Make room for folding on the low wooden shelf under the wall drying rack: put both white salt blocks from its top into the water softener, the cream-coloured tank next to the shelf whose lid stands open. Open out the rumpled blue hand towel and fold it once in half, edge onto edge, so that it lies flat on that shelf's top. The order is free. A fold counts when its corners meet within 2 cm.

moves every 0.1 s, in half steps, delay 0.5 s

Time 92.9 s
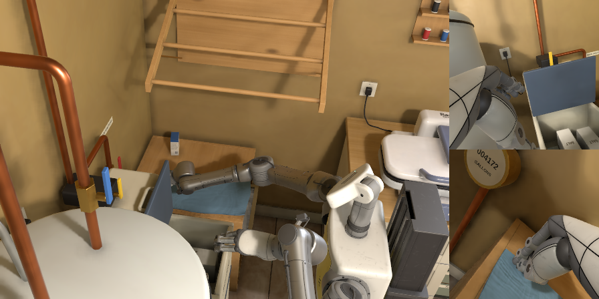C539 R438893648483598509402482510000t519552631i527556636m507549632r489551631e555827624 L521759469474585546595532496104t509510633i525388635m506387635r489387631e557747361

Rt503526485
Rt503526485
Rt503526485
Rt503526485
Rt503526485
Rt503526485
Rt503526485
Rt503526485
Rt503526485
Rt503526485
Rt503526485
Rt503526485
Rt503526485
Rt503526485
Rt503526485
Rt503526485
Rt503526485
Rt503526485
Rt503526485
Rt503526485
Rt503526485
Rt503526485
Rt503526485
Rt503526485
Rt503526485
Rt503526485
Rt503526485
Rt503526485
Rt503526485
Rt503526485
Rt503526485
Rt503526485
Rt503526485
Rt503526485
Rt503526485
Rt502525486
R501488499t500513493i495487494m499504500r500509502
R504474499t496485502i500508500m501523504r500522502
R508458500t494467504i499527500m501534504r500537500
R514448500500498500500t493460504i499531499m501534504
R523438503501494499500t495470501i499524499m499518500r500517498
R530434504500490497500i499512499m499511499r500507499
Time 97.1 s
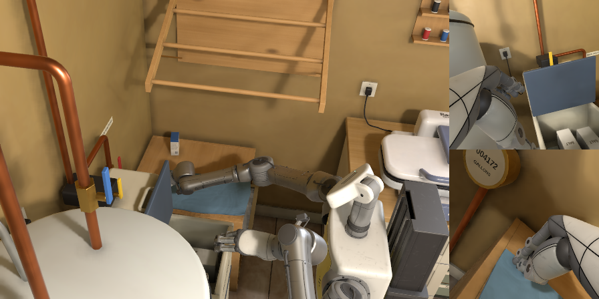C539 R438893648483598509402483510000t519552631i527556636m507549632r489551631e555826625 L521759469474585546595532496104t509510633i525388635m506387635r489387631e557747361

R538446510499480493500
R545462511499470490500
R547476510499466490500e517454523
R544482510499464490500e509462514
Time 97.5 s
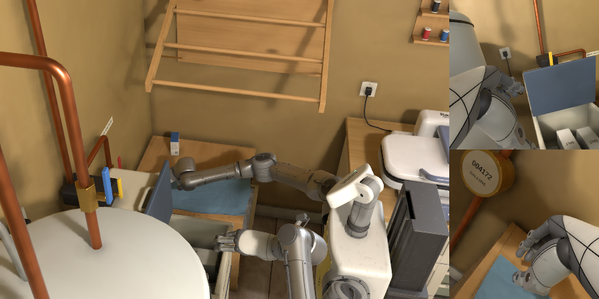C539 R440884648483598509402483509048t513520635i526584636m508583637r489587632e560821631 L521759469474585546595532496104t509510633i525388635m506387635r489387631e557747361

R544484510500464489500
R544484510500464489500
R544484507500462492500
R545486508500462492500
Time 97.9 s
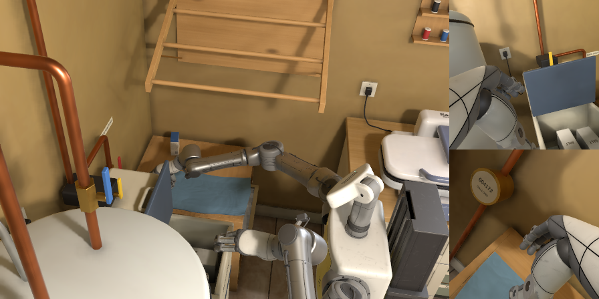C539 R448875650487599507401488493064t512511634i525591636m507591636r489592632e566811638 L521759469474585546595532496104t509510633i525388635m506387635r489387631e557747361

R545486508501464490500
R545486508501464490500
R545488506501464490500
R545490506503464492500
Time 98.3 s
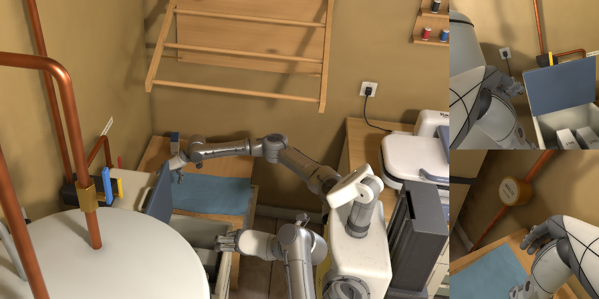C539 R458872653493600505406495467064t512510634i525591636m507591636r489592632e568807640 L521759469474585545595532496104t509510633i525388635m506387635r489387631e557747361

R545492506504464493500
R547492504506464492500
R548492506506464492500
R548492506506464494500
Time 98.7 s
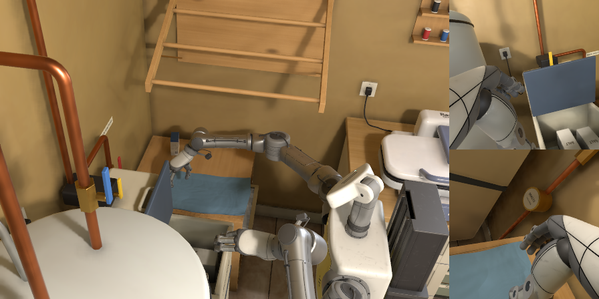C539 R468869655498600505418501442064t512510634i525591636m507591636r489592632e569806640 L521759469474585545595532496104t509510633i525388635m506387635r489387631e557747361

R548494506507464496500e504484507
R548496503508464494500e511486506
R548496503508464494500
R548498503508464497500
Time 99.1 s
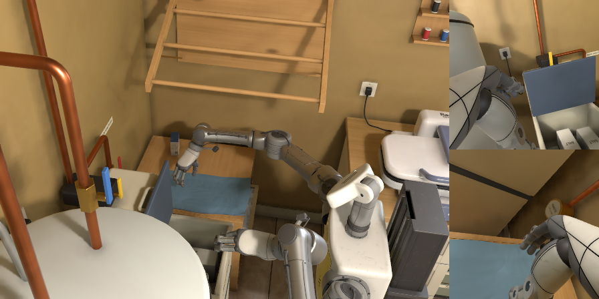C539 R478868656501600509437508423064t512510634i525591636m507591636r489592632e570804641 L521759469474585545595532496104t509510633i525388635m506387635r489387631e557747361

R548498503508464497500
R548498503508464497500
R548498503508464497500
R549500501508466497500
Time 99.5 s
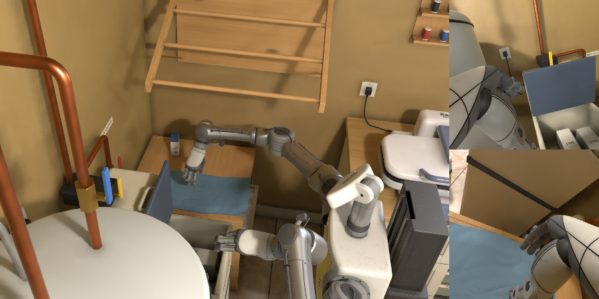C539 R488867658502599515460515410064t512510634i525591636m507591636r489592632e574801644 L521759469474585545595532496104t509510633i525388635m506387635r489387631e557747361

R548500503510466499500
R548502503511466500500
R547502501511466500500
R547504501510466501500e530480510
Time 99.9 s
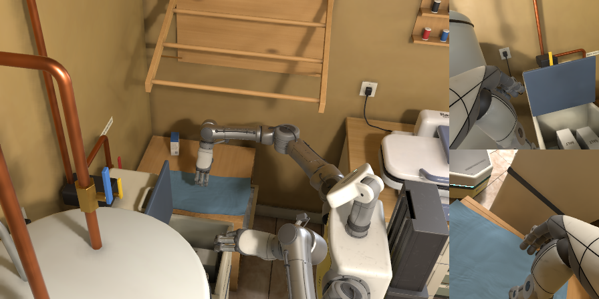C539 R498867659498598522486521403064t512510634i525591636m507591636r489592632e581800646 L521759469474585545595532496104t509510633i525388635m506387635r489387631e557747361

R545508500510464501500
R545508500510466504500
R542510500511466506500
R542512500511466506500
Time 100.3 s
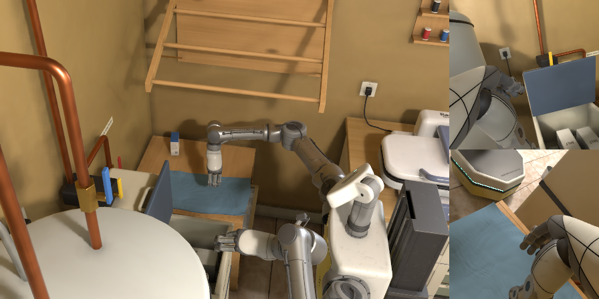C539 R508868660491595529512529405064t512510634i525591636m507591636r489592632e589797649 L521759469474585545595532496104t509510633i525388635m506387635r489387631e557747361

R542514500510466507500
R542514500510468510500
R541516499511468511500
R538518499511466511500
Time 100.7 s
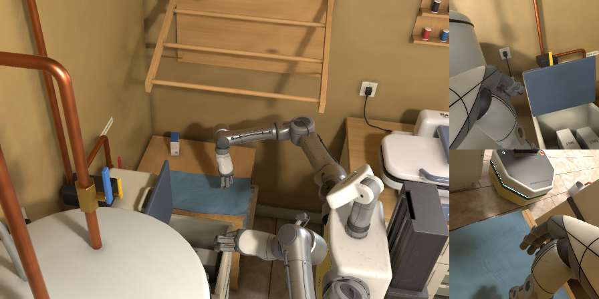C539 R517870661481593533535538414064t512510634i525591636m507591636r489592632e598792651 L521759469474585545595532496104t509510633i525388635m506387635r489387631e557747361

R538520499510466510500
R538522499511468511500
R538522499510468513500
R538522499510468513500
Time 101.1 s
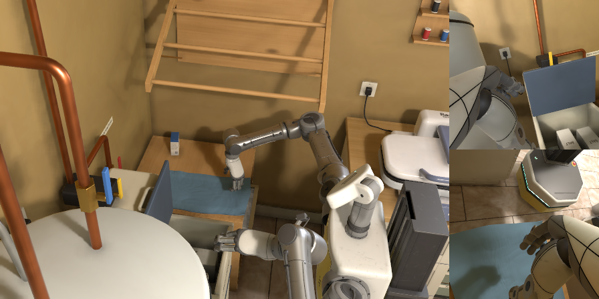C539 R526874661466588534552547429064t512510634i525591636m507591636r489592632e608787652 L521759469474585545595532496104t509510633i525388635m506387635r489387631e557747361

R537522500510468513500
R537522500510468513500
R537522500511468514500
R535522499511468514500
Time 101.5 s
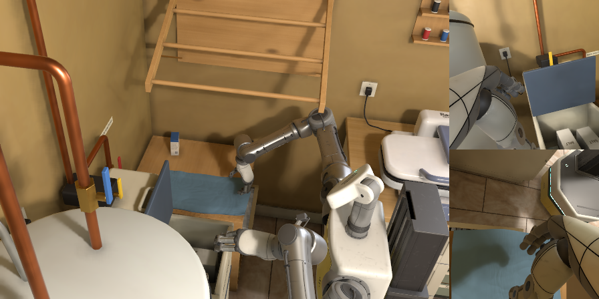C539 R533878661451582531563558448064t512510634i525591636m507591636r489592632e617781651 L521759469474585545595532496104t509510633i525388635m506387635r489387631e557747361

R533520499508470511500
R530516499507474510500
R518508499504484507500
hold
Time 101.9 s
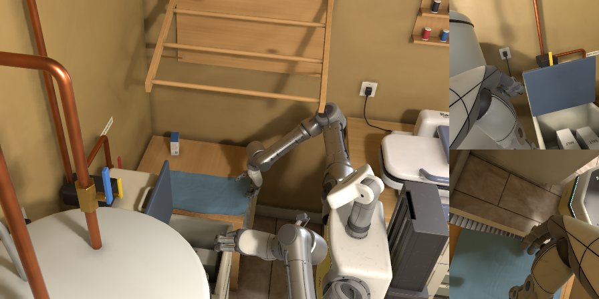C539 R540883660437574523568567469064t512510634i525591636m507591636r489592632e623775650 L521759469474585545595532496104t509510633i525388635m506387635r489387631e557747361

hold
hold
hold
R503514500
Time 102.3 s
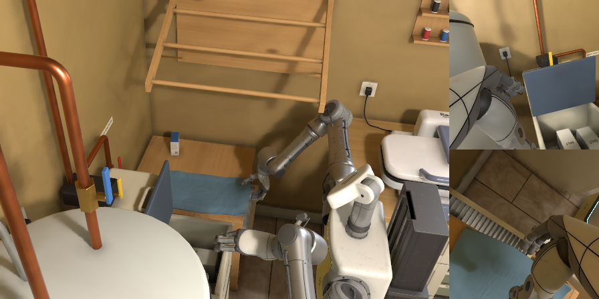C539 R546888660427567513566574488064t512510634i525591636m507591636r489592632e626772649 L521759469474585545595532496104t509510633i525388635m506387635r489387631e557747361

R501532501
R499540501
R497538500
R494534500
R493530499
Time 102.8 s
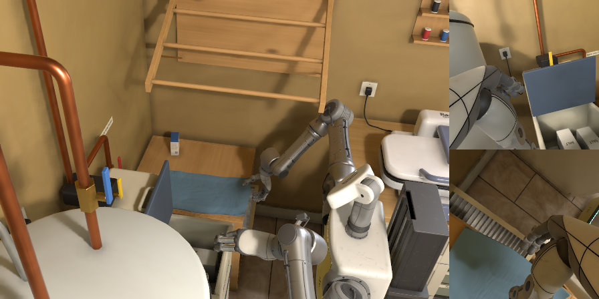C539 R546888660427567512566574489064t512510634i525591636m507591636r489592632e625773649 L521759469474585545595532496104t509510633i525388635m506387635r489387631e557747361

R496526499
R499520499
R500510500
R503502500
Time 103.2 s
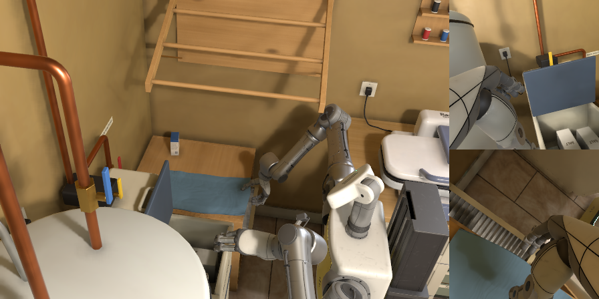C539 R546897660427567512566574489064t512510634i525591636m507591636r489592632e624781650 L521759469474585545595532496104t509510633i525388635m506387635r489387631e557747361

R508498497
R516498496t500503501
R520500494
R521500496
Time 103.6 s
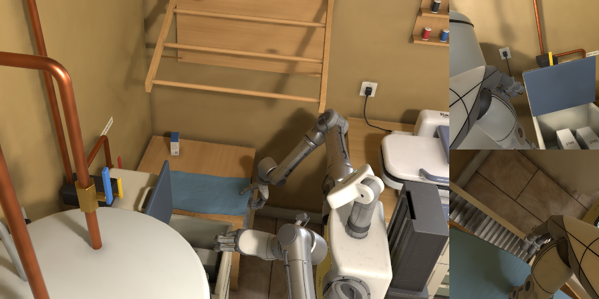C539 R545902660427567512566574489066t512509634i525591636m507591636r489592632e624786651 L521759469474585545595532496104t509510633i525388635m506387635r489387631e557747361

R520498497t501505500
R517498497t501506500
R511498497t501507500
hold
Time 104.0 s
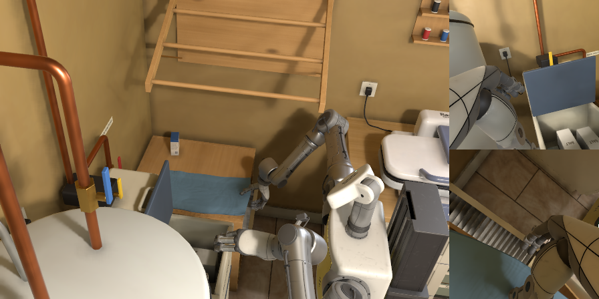C539 R547902660427567512566574489067t512508634i525591636m507591636r489592632e625785651 L521759469474585545595532496104t509510633i525388635m506387635r489387631e557747361

Rt501507500
hold
hold
Rt501507499
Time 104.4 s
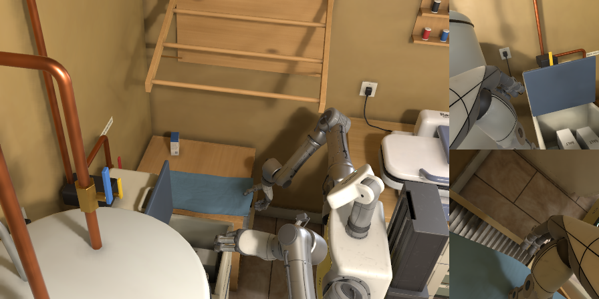C539 R550902660427567512566574489067t512508634i525591636m507591636r489592632e626783651 L521759469474585545595532496104t509510633i525388635m506387635r489387631e557747361

hold
Rt501507499
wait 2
R500496500t500502501i500497500m500496500r500496500
R499490499t500501501i500496500m500495500r500495500
R497486500i500496500m500495500r500495500
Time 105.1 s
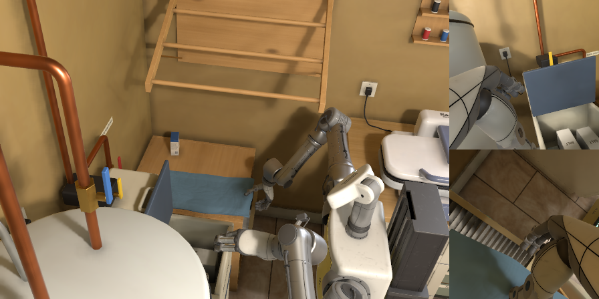C539 R551902659427567512566575489065t512510634i525591636m507591636r489592632e626782651 L521759469474585545595532496104t509510633i525388635m506387635r489387631e557747361

R494482500i500495500m500495500r500495500
R494482500t500499500i500495500m500495500r500495500
R497484500i500495500m500495500r500495500
R497488500i500494500m500495500r500495500
R499490499i500494500m500495500r500494500
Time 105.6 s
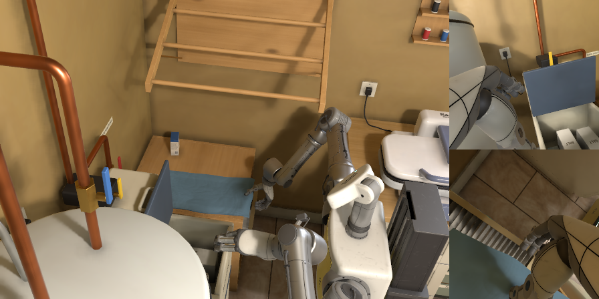C539 R551901659427567512566574488060t512511634i525588636m507587636r489588632e626781650 L521759469474585545595532496104t509510633i525388635m506387635r489387631e557747361

R499490499i500494500m500495500r500494500
R499490499i500494500m500495500r500494500
R499492499i500494500m500494500r500494500
R500494500i500494500m500494500r500494500
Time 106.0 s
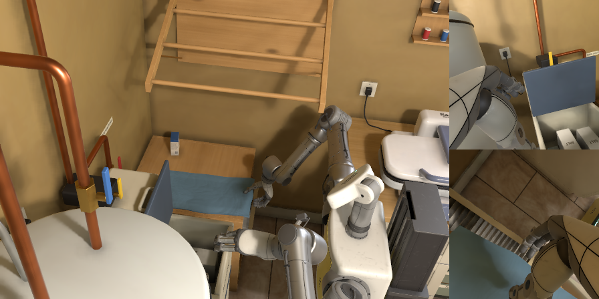C539 R549898660427567512566574489055t512511634i525582636m507581636r489582632e626779650 L521759469474585545595532496104t509510633i525388635m506387635r489387631e557747361

Ri500493500m500494500r500494500
Ri500493500m500494500r500494500
Ri500493500m500494500r500494500
R501496499i500493500m500494500r500494500
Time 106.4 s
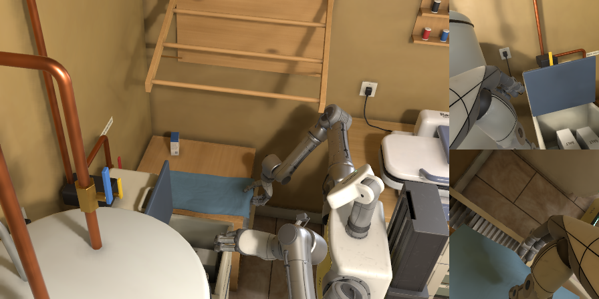C539 R549896660427567512566574488048t512511634i525574636m507575636r489574632e625778650 L521759469474585545595532496104t509510633i525388635m506387635r489387631e557747361

Ri500493500m500494500r500494500
Ri500493500m500494500r500494500
Ri500492499m500494499r500494500
Ri500492499m500494500r500494499
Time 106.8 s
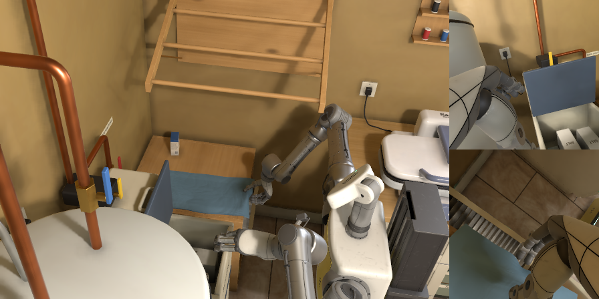C539 R549896660427567512566574489040t512511634i525566636m507567636r489567632e625778650 L521759469474585545595532496104t509510633i525388635m506387635r489387631e557747361

Rm500494500r500494499
Rm500495500r500495500
Rt502515499i499497499m500498499
Rt503528496i497492496m499496497r500498500
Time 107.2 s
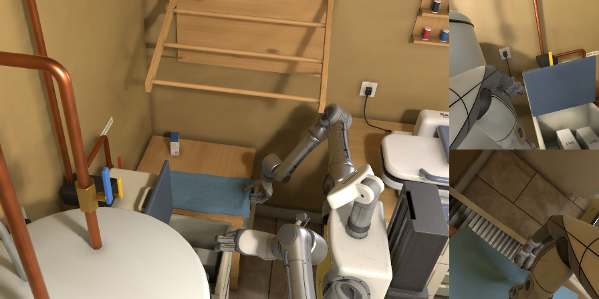C539 R549896660427567512566574489032t512511634i525558636m507560636r489559632e626778650 L521759469474585545595532496104t509510633i525388635m506387635r489387631e557747361

Rt502511500i500501500m500498500
Rt501505501
Rt500506500i501503501m500501500
Rt502524494i498492496m499495497
